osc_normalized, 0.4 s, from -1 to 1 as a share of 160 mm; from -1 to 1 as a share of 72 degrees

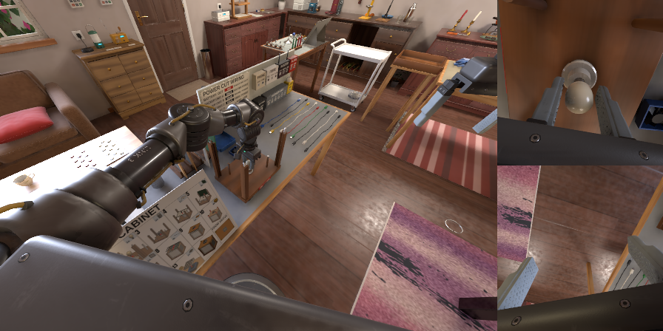R 520 -362 1232, 0 0 -100, 0 100 0, 110. L 639 125 837, 0 0 -100, 55 84 1, 39. Base. Head 12 50. Camera 126 16 1454, 63 13 -77, 21 -98 0

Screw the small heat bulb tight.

[0.000, 0.000, 0.000, 0.000, 0.000, 0.000, -1.00, 0.001, 0.001, 0.001, 0.000, 0.000, -0.388, 0.56, 0.000, 0.000, 0.000, 0.000, 0.000]
